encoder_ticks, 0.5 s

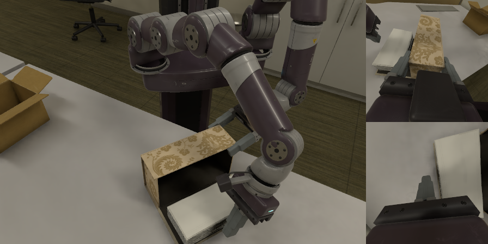R joints -17 70 -14 69 149 -57 110, 620 -117 59, 17 -39 -90, -96 -26 -7, 0. L joints -9 28 29 114 -72 -64 10, 409 -61 115, 20 -90 -38, -97 -22 1, 80. Torso joints 592. Camera 862 -300 628, -71 20 -67, 26 97 2
1853,2840,1883,2828,3747,1399,3300,0,1944,2370,2375,3341,1229,1315,2162,80,592

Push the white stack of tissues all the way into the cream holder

1849,2917,1892,2735,3805,1217,3208,0,1944,2370,2375,3341,1230,1314,2160,68,592
